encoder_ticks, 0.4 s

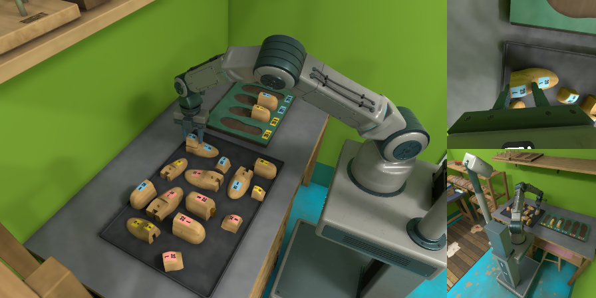R joints -27 55 -36 83 37 55 60, 653 59 57, -1 2 -100, -98 -19 1, 43. Torso joints 515. Base. Camera 202 727 802, 31 -63 -71, -90 -44 0
1741,2671,1641,2990,2473,2677,2726,43,515,0,0,2048

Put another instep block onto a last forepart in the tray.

1741,2671,1641,2990,2474,2676,2726,54,515,0,0,2048
